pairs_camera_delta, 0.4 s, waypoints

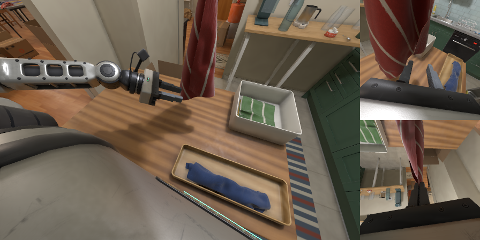R 62 -317 185, 4 -11 99, -100 -5 4, 2. L -6 -88 411, 92 17 36, 8 81 -58, 36. Base. Head 29 54. Camera 1339, 0 -58 -81

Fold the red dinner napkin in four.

R: position x=+0 y=+0 z=+0 rotation rx=+0.0 ry=+0.0 rz=-0.1 grip=-2 | L: position x=+21 y=+7 z=+10 grip=+10 | base forward=+0 left=+0 turn_left=+0.0
